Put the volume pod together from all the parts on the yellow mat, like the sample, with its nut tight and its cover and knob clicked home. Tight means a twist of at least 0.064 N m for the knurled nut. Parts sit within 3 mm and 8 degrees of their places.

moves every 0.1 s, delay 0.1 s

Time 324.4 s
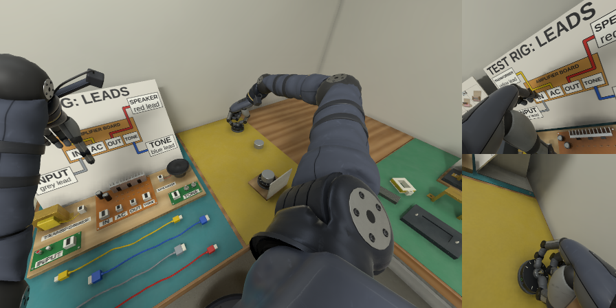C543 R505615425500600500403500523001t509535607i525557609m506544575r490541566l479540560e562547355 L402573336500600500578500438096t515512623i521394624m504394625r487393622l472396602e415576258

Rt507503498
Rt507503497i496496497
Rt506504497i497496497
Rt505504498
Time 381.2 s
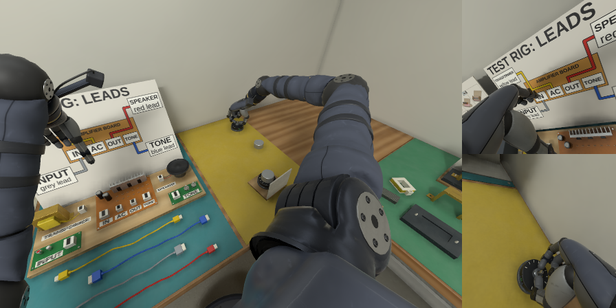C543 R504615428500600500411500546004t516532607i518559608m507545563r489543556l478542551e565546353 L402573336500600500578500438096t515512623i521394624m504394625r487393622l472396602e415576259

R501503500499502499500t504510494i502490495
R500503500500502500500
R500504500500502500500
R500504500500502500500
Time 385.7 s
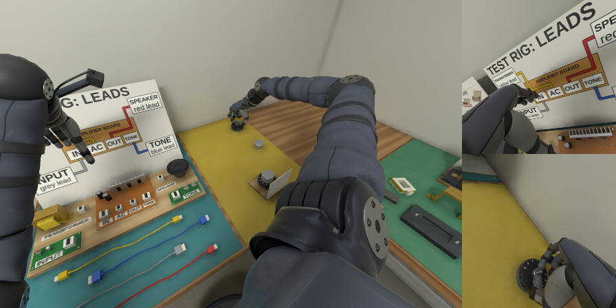C543 R505615428500600499419500559004t518532607i518559608m507545563r489543556l478542551e567546352 L402573336500600500578500438096t515512623i521394624m504394625r487393622l472396602e415576259

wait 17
R499501500
R499502500
hold
hold
R499503500
hold
hold
hold
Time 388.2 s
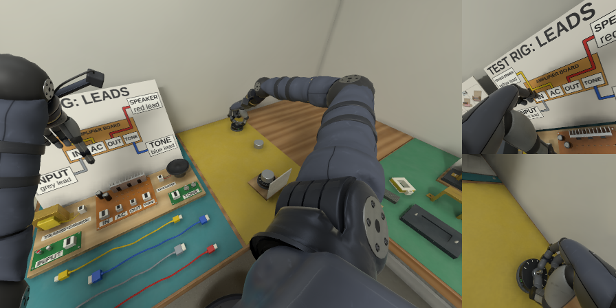C543 R505615428500600500419500559004t518532606i518559608m507545563r489543556l478542551e567546352 L402573336500600500578500438096t515512623i521394624m504394625r487393622l472396602e415576259

Ri501491496
R500503500500501500500
R500503500500502500500
R500503500500503499500
R499503500499503499500
R499503500499503500500
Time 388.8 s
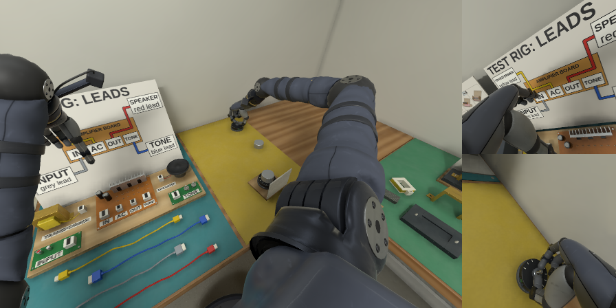C543 R505615428500600500421500561004t518532606i518559608m507545563r489543556l478542551e567546352 L402573336500600500578500438096t515512623i521394624m504394625r487393622l472396602e415576259

hold
hold
hold
hold
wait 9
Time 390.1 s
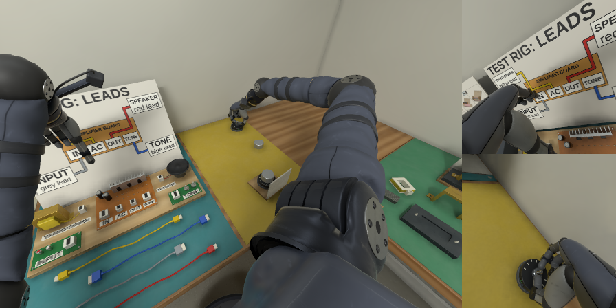C543 R505615428499600499422500563004t517532606i518559608m507545563r489543556l478542551e567546352 L402573336500600500578500438096t515512623i521394624m504394625r487393622l472396602e415576259

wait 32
R500501501t502506497i501495498
R500502501t500501500i500499500
Rt500499500i500501500
Rt500497500i500503500
Rt500495500i500505500
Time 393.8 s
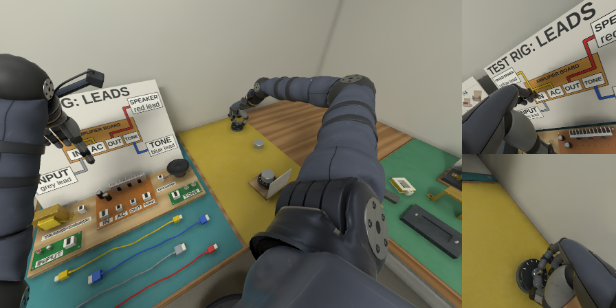C543 R505615428500600499422500563005t517532606i518560608m507545563r489543556l478542551e567546352 L402573336500600500578500438096t515512623i521394624m504394625r487393622l472396602e415576259

Rt500492501i499508500m500499502r500499502l500499501
Rt499492501i499508500m500499506r500500504l501498503
Rt499497500r500499504l501497504
Rm500500506r500498506l501499505
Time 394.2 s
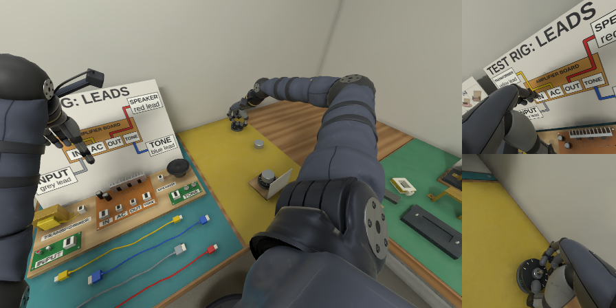C543 R505616428500600499422500563018t517523607i517569608m507543567r490542559l478540553e567546352 L402573336500600500578500438096t515512623i521394624m504394625r487393622l472396602e415576259

Rm500500506
R500496500r500499505l500500503
R500491500r500500502
R501486499r500500502l500500502
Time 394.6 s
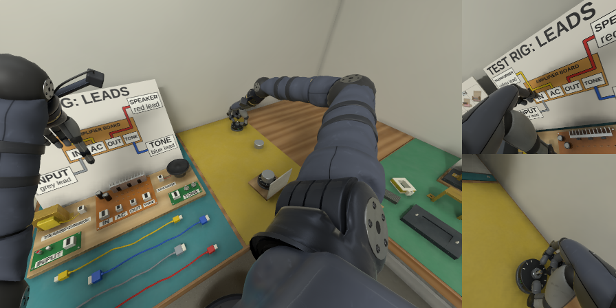C543 R505615428500600499422500563017t517524607i517570608m507543573r490540565l479539558e567546351 L402573336500600500578500438096t515512623i521394624m504394625r487393622l472396602e415576258

R501483498
R503481496
R505480491
R509482485
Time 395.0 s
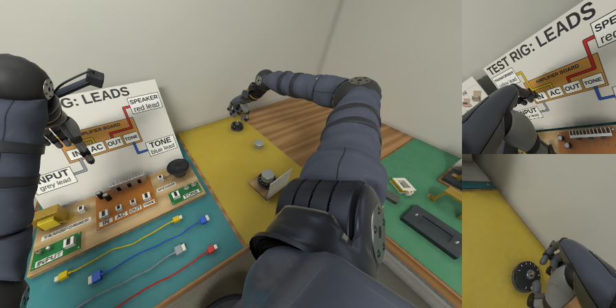C543 R506607427500600499422500563017t517524607i517570608m507543574r490540566l478539559e570547350 L402573336500600500578500438096t515512623i521394624m504394625r487393622l472396602e415576258

R511486480
R513490477500499500500
R515493475
R516496474500500499500
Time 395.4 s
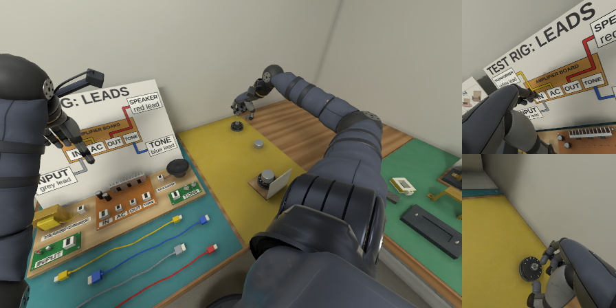C543 R510602419499600500422499563017t517524607i517570608m507543574r490540566l478539559e578565344 L402573336500600500578500438096t515512623i521394624m504394625r487393622l472396602e415576258

R516499473
R516501473
R517503473
R516503475500499499500
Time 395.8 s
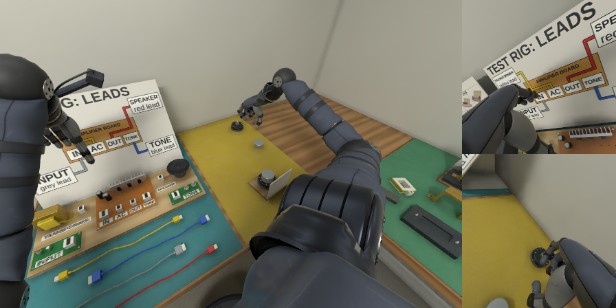C543 R517601407499600500422499563017t517524607i517570608m507543574r490540566l478539559e582581336 L402573336500600500578500438096t515512623i521394624m504394625r487393622l472396602e415576259

R514504477
R512506478
R511507480
R510507483e507510484
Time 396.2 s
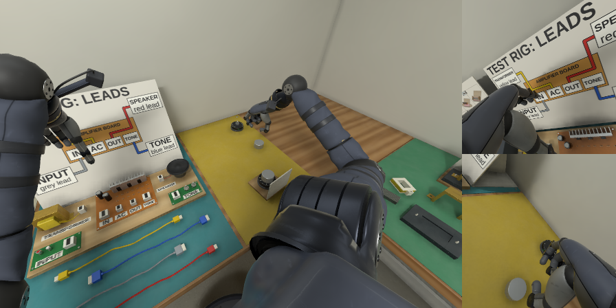C543 R524604397500600501422500563017t517524607i517570608m507543574r490540566l478539559e585592326 L402573336500600500578500438096t515512623i521394624m504394625r487393622l472396602e415576259

R507508487
R504506491
R502503496
hold
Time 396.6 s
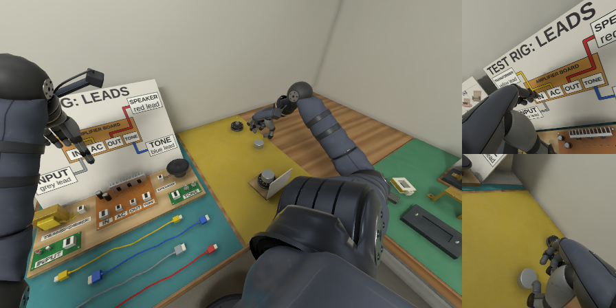C543 R526606393500600501422500563017t517524607i517570608m507543574r490540566l478539559e586595322 L402573336500600500578500438096t515512623i521394624m504394625r487393622l472396602e415576259

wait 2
Rt501500501i500501502m500500501
Rt501495508i500508510m499501512
Rt501482516i501521516m498509532
Rt501472516i503530513m499538547
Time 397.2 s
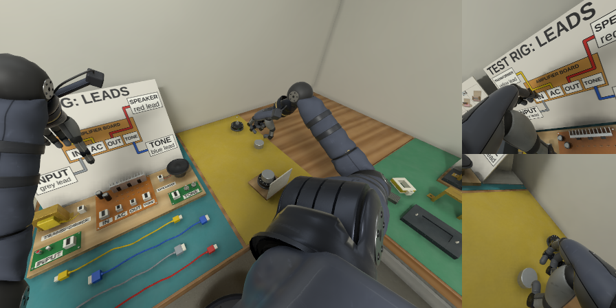C543 R526606393500600500422500563020t517523609i517573612m506543577r490540566l478539559e586595322 L402573336500600500578500438096t515512623i521394624m504394625r487393622l472396602e415576259

Rt498471508i506525505m500559537
Rt499482501i506513500m502545519
Rt498491498i504504499m502526501
Rm501511499
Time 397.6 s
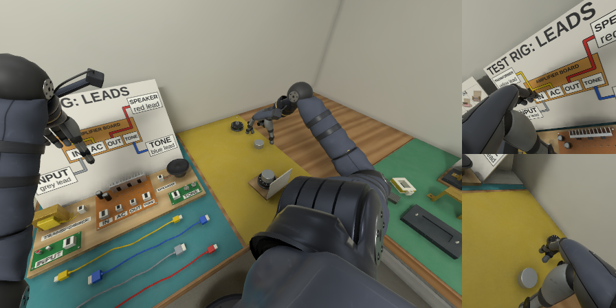C543 R526606393500600500422500563093t516491624i522605625m506595626r490540566l478539559e586595322 L402573336500600500578500438096t515512623i521394624m504394625r487393622l472396602e415576259

hold
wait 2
Rm500501500
hold
hold
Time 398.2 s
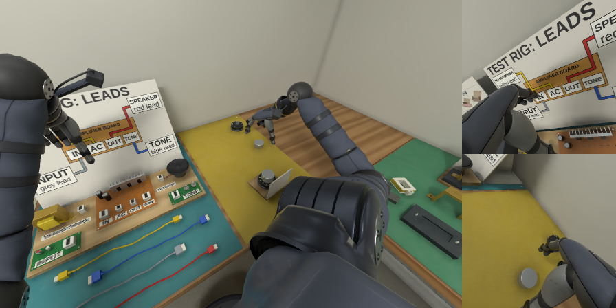C543 R526606393500600500422500563096t516488623i524606624m507606625r490540566l478539559e586595322 L402573336500600500578500438096t515512623i521394624m504394625r487393622l472396602e415576259

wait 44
Re505494499
Re511485498
Re514479497
Re514478497
Re513478498
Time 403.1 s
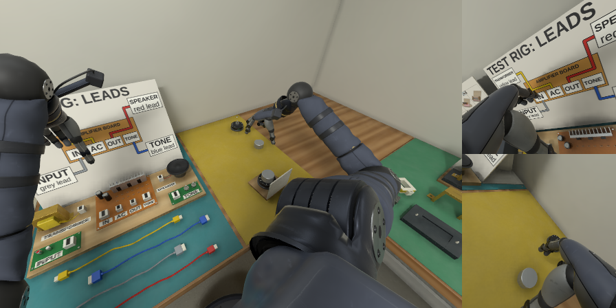C543 R526606393501600500422500562096t516488623i524606624m507606625r490540566l478539559e590589322 L402573336500600500578500438096t515512623i521394624m504394625r487393622l472396602e415576259

Re512478498
Re510478498
Re509478498
Re508478499
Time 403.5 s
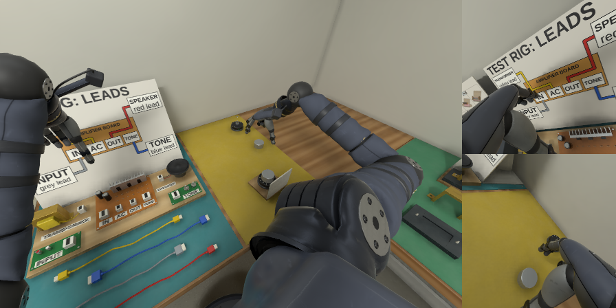C543 R526606393500600500422500563096t516488623i524606624m507606625r490540566l478539559e595580321 L402573336500600500578500438096t515512623i521394624m504394625r487393622l472396602e415576258

Re506484499
hold
hold
hold
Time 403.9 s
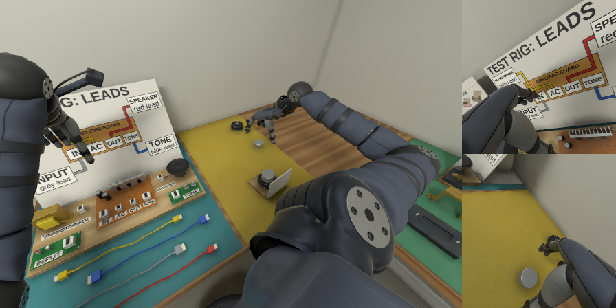C543 R526606393500600500422500563096t516488623i524606624m507606625r490540566l478539559e597573321 L402573336500600500578500438096t515512623i521394624m504394625r487393622l472396602e415576259

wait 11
R500502500t499513501i500488501m500491500
R500504501t499517501i500484501m500488500e498505500
R500507502t500515501i500486501m500488500
R500508502t500512500i500488500m500488500e498508500
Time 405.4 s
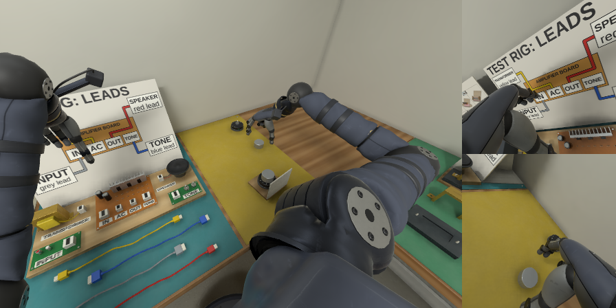C543 R526607393500600500422500563083t515499624i524595625m507599625r490540566l478539559e597574321 L402573336500600500578500438096t515512623i521394624m504394625r487393622l472396602e415576259

R501510501i500490500m500488500
R501510501t500507500i500496500m500488500e498510498
R500510501t500504500i500497500m500495500
R500510500t500501500i500499500m500501500e497509498
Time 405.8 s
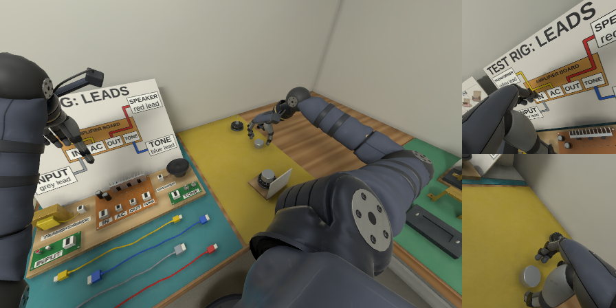C543 R526612394500600500422500562056t515511624i524583625m506582625r490540566l478539559e596578320 L402573336500600500578500438096t515512623i521394624m504394625r487393622l472396602e415576259

R500508500t500505500i500495500m500499500r500500499l500500499
R499505501t500501500i500499500m500498500r501500500l501500500e497510499
R500504500t500506500i500497500m500496500r500500499
R500503499t500499500i500501500m500499500r500500501l500500501e498509499
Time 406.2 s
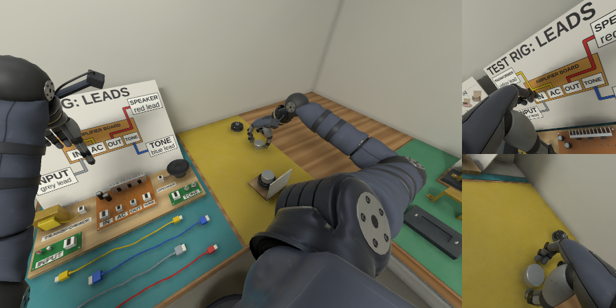C543 R526615394500600500422500562051t515514624i524579625m506582625r490540566l479539559e595581320 L402574336500600500578500438096t515512623i521394624m504394625r487393622l472396602e415576258

hold
hold
hold
hold
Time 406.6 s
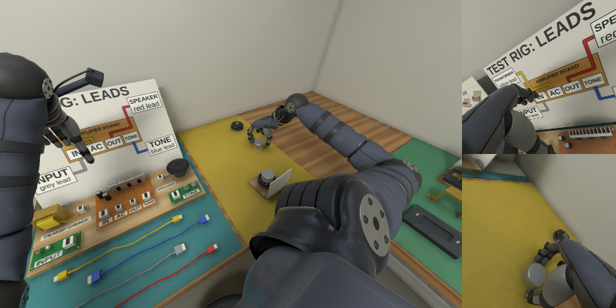C543 R526615394500600500422500563051t515514624i524580625m506581625r490540566l478539560e595583320 L402573336500600500578500438096t515512623i521394624m504394625r487393622l472396602e415576259

Rt500504500i500496500m500496500
Rt500511500i500488500m500488500
Rt500508500i500492500m500491500
Rt500506499i500497499m500498499r500500499l500500499
Rt501513497i499496498m500497498r500500497l500500497
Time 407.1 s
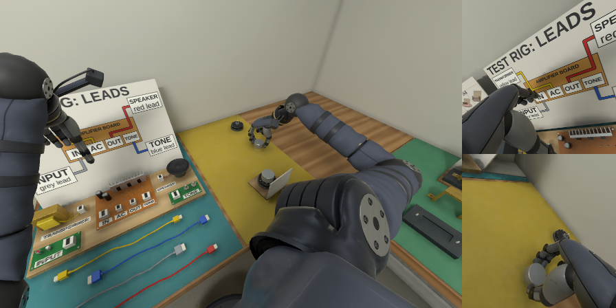C543 R526615394500600500422500563036t515521625i524572626m506572625r490540566l478539560e595583320 L402573336500600500578500438096t515512623i521394624m504394625r487393622l472396602e415576259

Rt502521495i499491498m499492497l501500497
Ri499489498r500500497
Rt502519495i499487498m500490498r500500497l501501498
Rt501520494i499486497m500489497l501500498
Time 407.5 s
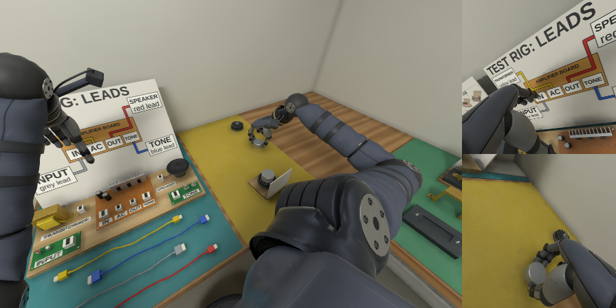C543 R526615394500600500422500562032t515524624i524572625m506572624r490540563l479539557e595583320 L402573336500600500578500438096t515512623i521394624m504394625r487393622l472396602e415576259

Rr500500497l500500498
Rr500500497l500500498
hold
Rt502521494i498488497r500501497l500501498
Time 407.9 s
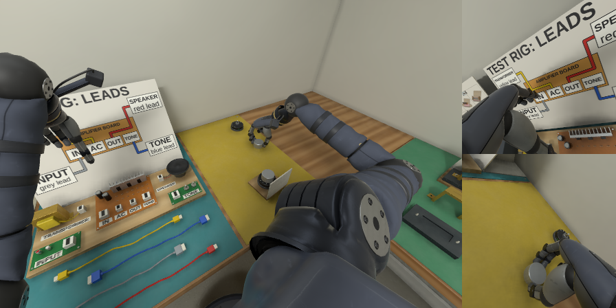C543 R526615394500600500422500562032t514524624i524571625m506571625r490540559l479540554e595583320 L402573336500600500578500438096t515512623i521394624m504394625r487393622l472396602e415576259

hold
hold
R500494500500499500500r500501499l500501498
R500489500500498500500
R499486501500497500500
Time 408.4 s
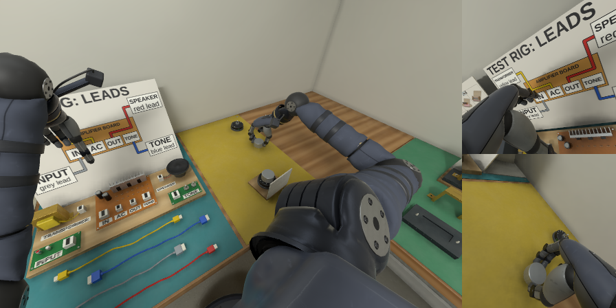C543 R526614394500600500421500562032t514524624i524571625m506571625r490541557l478541551e594582320 L402573336500600500578500438096t515512623i521394624m504394625r487393622l472396602e415576259

R499485502500497500500t503521494r500501499
R497483504500497500500
R495483506500497500500
R493483509500496500500
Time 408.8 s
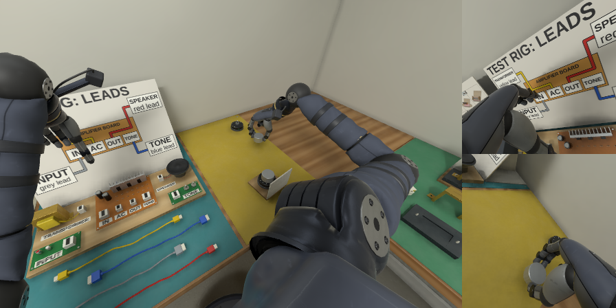C543 R525607395500600500419500558032t515524624i524571625m506571625r490542556l478542551e593581323 L402573336500600500578500438096t515512623i521394624m504394625r487393622l472396602e415576259

R491484512500496500500
R489486516500496500500
R488488518500496500500
R487489519500496500500
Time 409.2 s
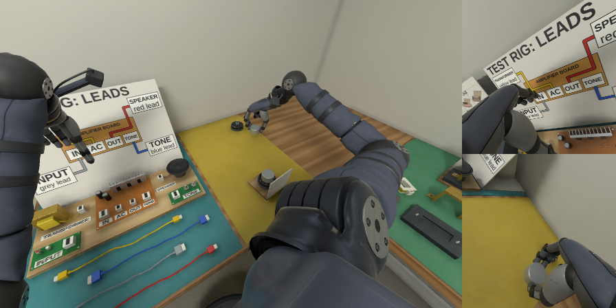C543 R521601401500600500415500553032t515524624i524571625m506571625r490542556l478542551e590576330 L402573336500600500578500438096t515512623i521394624m504394625r487393622l472396602e415576259

R487491520500496500500
R487494519500496500500
R486495519501496500500
R486497520501495500500
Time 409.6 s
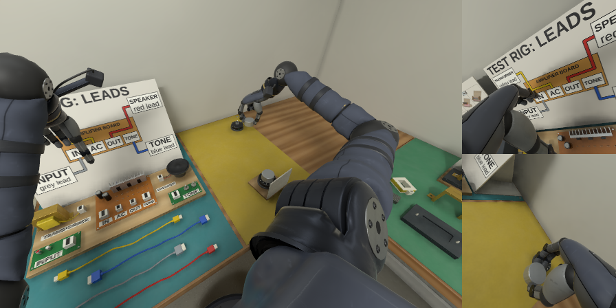C543 R516598409500600500412500548032t515524624i524571625m506571625r490542556l478542551e585568338 L402573336500600500578500438096t515512623i521394624m504394625r487393622l472396602e415576259

R487499520500495500500
R488500520500496501500
R488502519501496501500
R489504518501497500500
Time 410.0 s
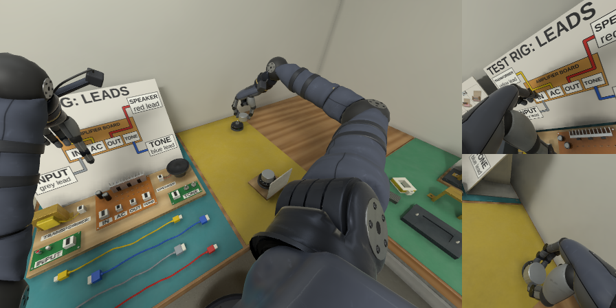C543 R509598419500600500409500541032t515524624i524571625m506570625r490542556l478542551e576555347 L402573336500600500578500438096t515512623i521394624m504394625r487393622l472396602e415576259

R490506516501497500500
R491508513500497500500t501521494m500491497r499501500
R493509510500497500500
R495509507500497500500
